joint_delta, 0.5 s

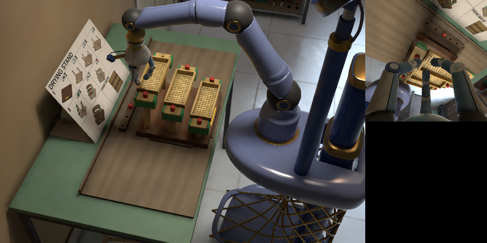R joints -13 26 -6 82 0 72 90, 555 65 279, 1 -4 -100, 13 -99 4, 24, tips 0 -20 147, 17 10 147, -17 10 147. Torso joints 528. Base. Camera -33 1188 1420, 24 -63 -74, -93 -36 0

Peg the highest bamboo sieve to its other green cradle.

R594697520252531579425502t500499500i500500500m500500500 B500500500
